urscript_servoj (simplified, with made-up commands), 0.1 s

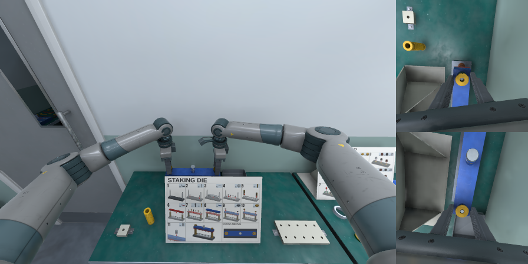R joints 85 25 -95 88 -94 83 -26, 653 -105 979, 0 0 -100, 100 0 0, 46. L joints 71 28 -72 90 72 -99 -22, 658 151 982, 1 1 -100, 98 18 1, 45. Torso joints 805. Base. Camera 147 -1 1550, 84 -1 -55, -1 -100 0
right: servoj([1.4909, 0.4332, -1.6607, 1.5418, -1.6472, 1.4460, -0.4494])
right: rq_move(164)
left: servoj([1.2431, 0.4904, -1.2570, 1.5682, 1.2582, -1.7208, -0.3792])
left: rq_move(164)
set_torso([0.805])
set_base([0.000, 0.000, 0.0000])

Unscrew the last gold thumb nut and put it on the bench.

left: servoj([1.2433, 0.4891, -1.2570, 1.5666, 1.2586, -1.7211, -0.3792])
left: rq_move(167)
